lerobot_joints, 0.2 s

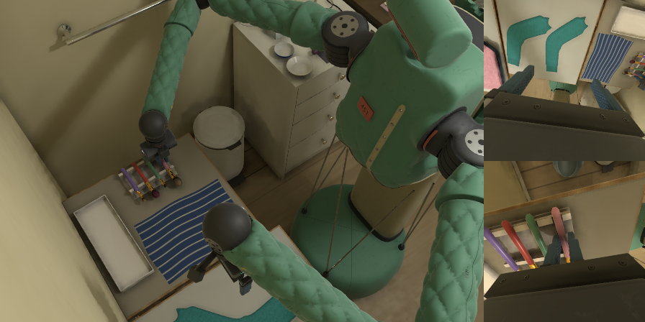R joints 74 69 -91 114 -102 77 -47, 659 -413 832, 0 0 -100, -100 -5 0, 16. L joints 89 39 -63 104 95 -115 66, 738 155 1235, 0 0 -100, 0 -100 0, 110. Torso joints 677. Base. Camera 908 455 2224, -29 -44 -85, -84 55 0
{"right_j1.pos": 73.5, "right_j2.pos": 69.3, "right_j3.pos": -90.8, "right_j4.pos": 113.9, "right_j5.pos": -102.4, "right_j6.pos": 77.2, "right_j7.pos": -46.6, "right_grip.pos": 14, "left_j1.pos": 88.5, "left_j2.pos": 38.6, "left_j3.pos": -63.0, "left_j4.pos": 104.3, "left_j5.pos": 95.2, "left_j6.pos": -115.4, "left_j7.pos": 66.5, "left_grip.pos": 100, "t1.pos": 676.7, "forward.pos": 0.0, "left.pos": 0.0, "turn_left.pos": 0.0}

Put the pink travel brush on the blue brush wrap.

{"right_j1.pos": 73.5, "right_j2.pos": 69.3, "right_j3.pos": -90.8, "right_j4.pos": 113.9, "right_j5.pos": -102.3, "right_j6.pos": 77.2, "right_j7.pos": -46.6, "right_grip.pos": 13, "left_j1.pos": 88.5, "left_j2.pos": 38.6, "left_j3.pos": -63.0, "left_j4.pos": 104.3, "left_j5.pos": 95.2, "left_j6.pos": -115.4, "left_j7.pos": 66.5, "left_grip.pos": 100, "t1.pos": 676.7, "forward.pos": 0.2, "left.pos": 0.0, "turn_left.pos": 0.0}
